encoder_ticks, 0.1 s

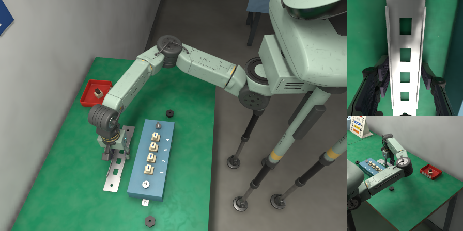R joints 27 103 -90 90 -77 90 -19, 747 180 19, 0 0 -100, -99 14 0, 52. Torso joints 555. Base. Camera 528 599 857, 1 -58 -81, -100 0 -2
2354,3224,1025,3076,1174,3071,1837,52,555,0,0,2048

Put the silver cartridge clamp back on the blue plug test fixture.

2354,3248,1048,3062,1198,3097,1830,42,555,0,0,2048
